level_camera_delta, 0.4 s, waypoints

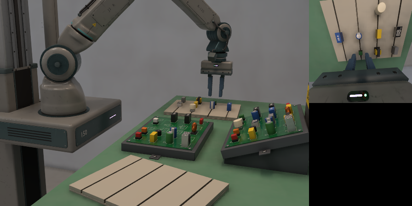R 229 270 1255, -1 100 0, -95 -1 30, 28. Camera 327, 0 24 97, 100 -1 0

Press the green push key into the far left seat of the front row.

R499514500
